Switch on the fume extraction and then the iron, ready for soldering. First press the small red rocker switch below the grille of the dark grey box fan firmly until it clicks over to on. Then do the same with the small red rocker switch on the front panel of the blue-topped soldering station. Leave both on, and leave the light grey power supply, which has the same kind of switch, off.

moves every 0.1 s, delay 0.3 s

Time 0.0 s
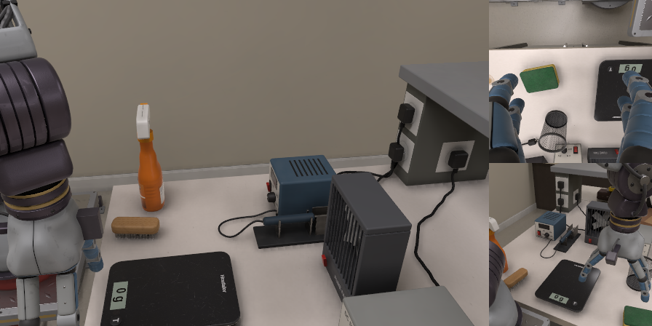C530 R451598337500600500484500599126t518426647i518574647m482574647r482426647e402479396

hold
Rt500508503i500496502m500496502r500504502
Rt500537510i500481507m500481507r500519507
Rt500569507i500458510m500458510r500542510
Rt500591489i500446508m500446508r500554508
Rt500579476i500450502m500450502r500550502
Rt500546478i500469499m500469499r500531499
Rt500521486i500491499m500489499r500511499
Rt499515489i500487498m500499499r500501499
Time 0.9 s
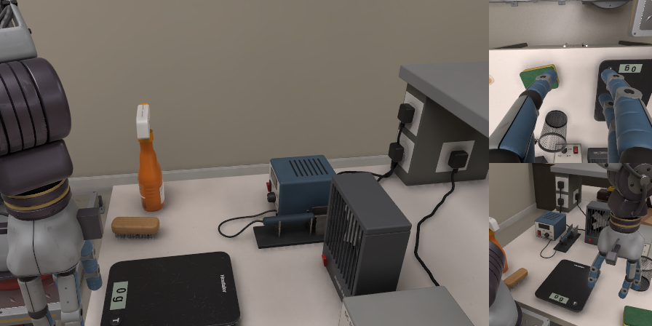C530 R451598337500600500484500599033t518491655i518540657m482540657r482460657e402479396

Rt495506494i500471489m500496492r500504492
Rt487489501i500475473m500490474r500510474
Rt485481501i500479457m500498459r500502459
Rt488479502i500486457m500503463r500497463
Rt496490500i500498471m500505474r500495474
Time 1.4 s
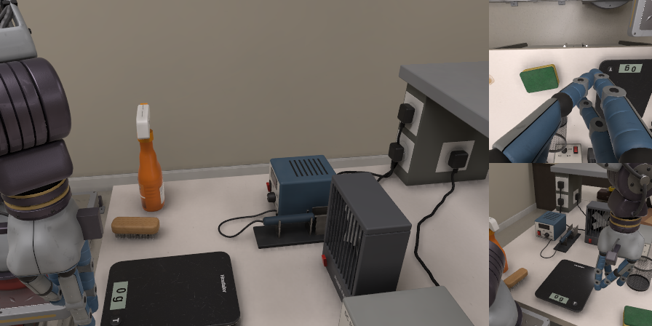C530 R451598337500600500484500599000t518523644i518532657m482512656r482488656e402479396

Rt497493500i500504493m500500488r500500488
Ri500503497m500503495r500497495
Rt498497501i500500497
R503501500t499500500
R509503501499501499500t500501500
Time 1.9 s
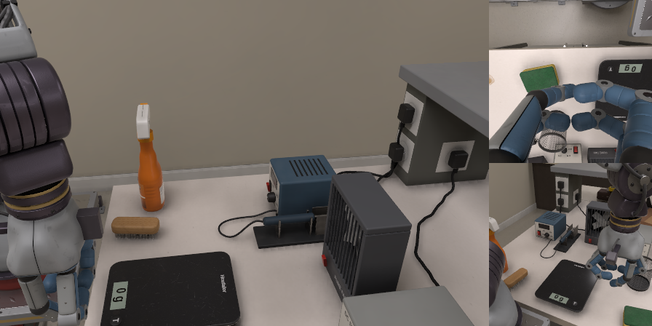C530 R451598337500600500484500599000t502502645i518511612m482509611r482491611e402479396

R516506502497502498500t500502500
R520508503496502498500i500499499
R524510503496502497500
R528510505495502496500t500500501
R533511507495503495500
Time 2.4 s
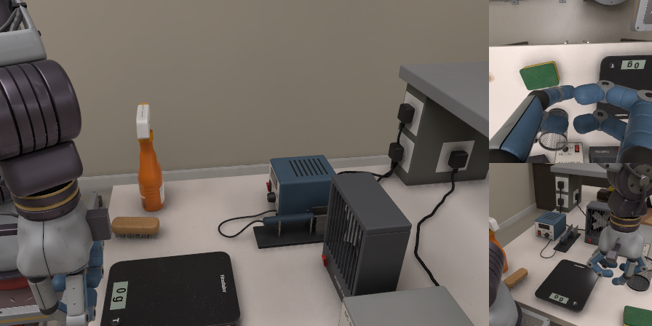C530 R454599337501600498485502599000t500500646i518512609m482511608r482489608e403479395

R536513508495503494500
R538515510496502493500
R540516514496502492500
R541516517496502491500
R541516520497501490500
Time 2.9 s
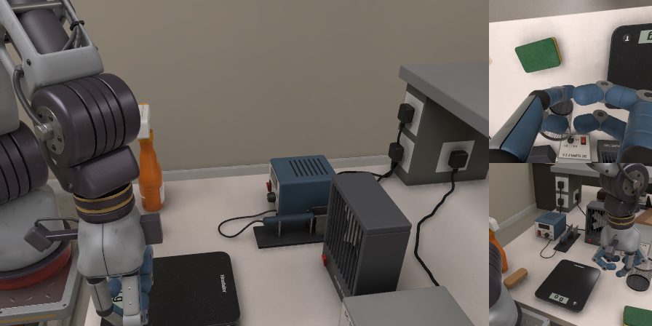C530 R469604339507599490490511599000t500500647i518511608m482511608r482489608e409480391

R539515524498501489500
R538515527499500488500
R536514530500500487500
R535513532501499487500
R534512533502499488500
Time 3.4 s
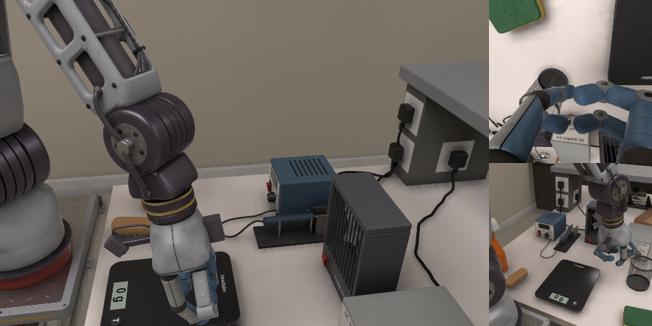C530 R489612348521596484495518598000t500500647i518511608m482511608r482489608e420482388

R534512532503498488500
R532512532503498488500
R528513533504497488500
R525513535505496489500
R523513535506496490500
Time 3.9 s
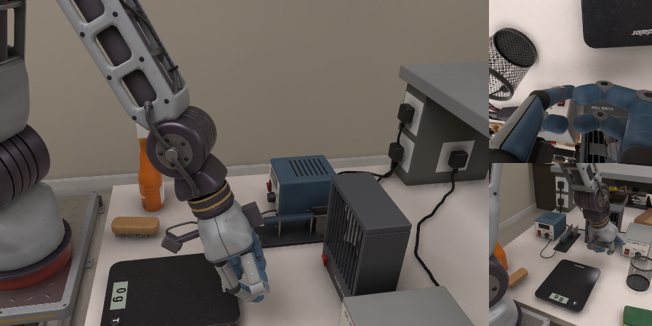C530 R507618363541590486497517599000t500500647i518511608m482511608r482489608e430484389

R520510532506496490500
R516508529505496490500
R514506525505495491500
R512506522505496492500
R511504519505496492500
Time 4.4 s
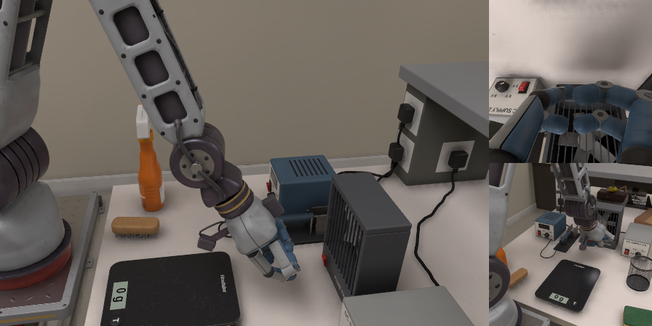C530 R520624380557582496494509599000t500500647i518511608m482511608r482489608e442488391

R509504517504496493500
R507503514503496494500
R505504512503497495500
R504503509503497495500
R503503507502498496500
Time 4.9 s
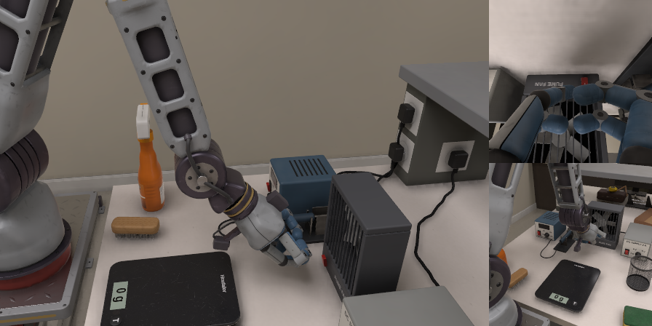C530 R527626391567574506488503599000t500500647i518511608m482511608r482489608e450492392

R502502504501499497500
R501501503
hold
R500500500
hold
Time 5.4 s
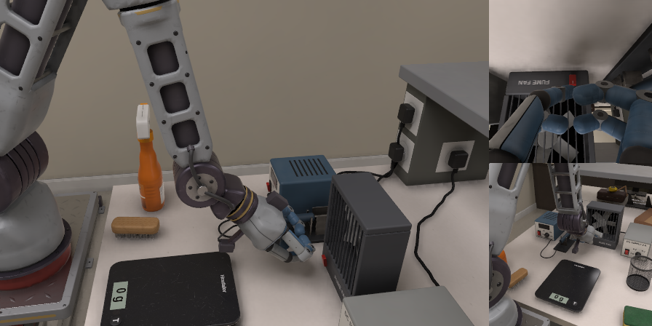C530 R529627396572568511484500599000t500500647i518511608m482511608r482489608e455494392

hold
R501504500500499500500
R503508500
R505511501
R505510502
R506508502
